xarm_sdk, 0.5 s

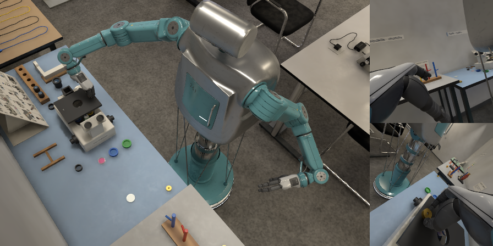R 405 -474 178, 0 0 -100, -7 100 0, 10, tips 12 30 124, 15 65 126, 6 45 69. L 46 399 150, 46 -58 -67, -83 -1 -55, 96, tips 15 12 123, 21 -106 124, 4 -106 125. Base. Camera 735 543 1471, -39 -39 -84, -77 64 6
right.set_servo_cartesian([404.7, -474.5, 177.7, 179.8, 0.0, -175.9])
right.set_gripper_position(90)
right.move_thumb(11.5, 29.9, 123.8)
right.move_index(15.2, 65.4, 125.5)
right.move_middle(6.5, 44.8, 69.0)
left.set_servo_cartesian([45.6, 399.4, 150.2, -140.6, -29.2, -111.0])
left.set_gripper_position(850)
left.move_thumb(15.2, 12.0, 123.1)
left.move_index(21.2, -105.7, 124.2)
left.move_middle(4.1, -106.2, 125.3)
base.move(0.0, 0.0, 0.0)

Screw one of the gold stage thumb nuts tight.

right.set_servo_cartesian([403.5, -474.8, 178.3, 179.8, -0.1, -176.0])
right.move_thumb(-1.8, 31.4, 123.9)
right.move_index(30.5, 63.8, 125.6)
right.move_middle(6.5, 44.8, 68.7)
left.set_servo_cartesian([45.2, 399.4, 150.1, -140.6, -29.2, -111.0])
base.move(0.0, 0.1, 0.0)
